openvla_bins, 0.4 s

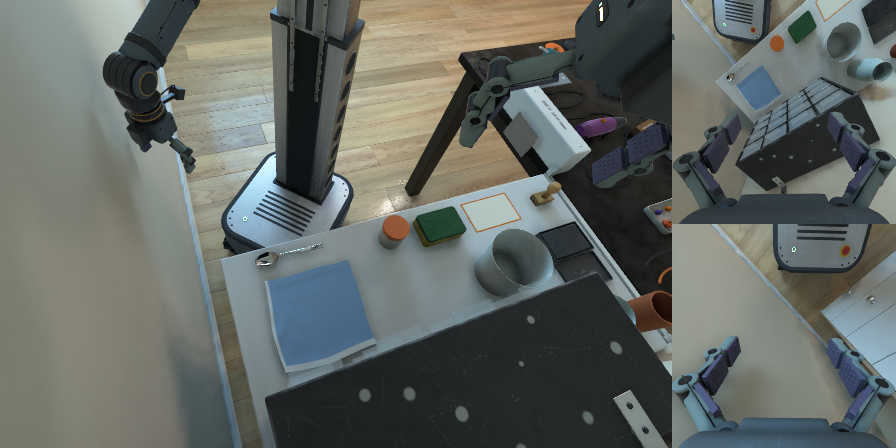R -383 -148 810, -13 47 87, 90 43 -10, 106. L 167 -57 302, -12 39 91, 96 29 1, 106. Camera 1450, 13 -47 -87

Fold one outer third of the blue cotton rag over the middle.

128 128 128 128 128 128 255 92 136 174 130 109 99 255
